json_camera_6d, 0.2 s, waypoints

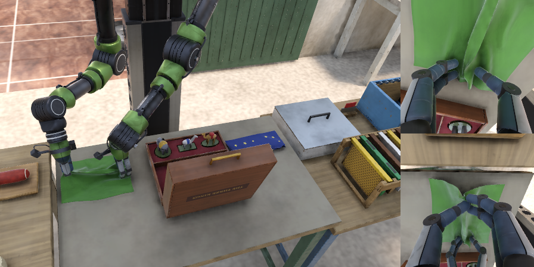R -449 125 1124, -9 68 73, -41 -69 59, 0, tips 0 -4 141, 12 7 144, -12 6 144. L -287 128 1205, -8 72 69, -52 -62 59, 29, tips 0 22 145, 12 -24 147, -12 -24 146. Base. Camera 985, 9 -70 -71
{"right": {"position": [-0.449, 0.125, 1.124], "rotation": [-0.907, 0.245, -0.342, -0.410, -0.694, 0.592], "gripper": 0.000, "thumb": [0.000, -0.004, 0.141], "index": [0.012, 0.007, 0.144], "middle": [-0.012, 0.006, 0.144]}, "left": {"position": [-0.287, 0.128, 1.205], "rotation": [-0.848, 0.317, -0.425, -0.524, -0.619, 0.585], "gripper": 0.029, "thumb": [0.000, 0.022, 0.145], "index": [0.012, -0.024, 0.147], "middle": [-0.012, -0.024, 0.146]}, "base": [0.000, 0.000, 0.000]}

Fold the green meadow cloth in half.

{"right": {"position": [-0.449, 0.125, 1.124], "rotation": [-0.907, 0.245, -0.342, -0.410, -0.694, 0.592], "gripper": 0.000, "thumb": [0.000, 0.009, 0.134], "index": [0.012, -0.004, 0.139], "middle": [-0.012, -0.004, 0.139]}, "left": {"position": [-0.287, 0.129, 1.208], "rotation": [-0.848, 0.318, -0.423, -0.524, -0.618, 0.586], "gripper": 0.000, "thumb": [0.000, 0.004, 0.138], "index": [0.012, -0.008, 0.142], "middle": [-0.012, -0.008, 0.142]}, "base": [0.000, 0.000, 0.000]}
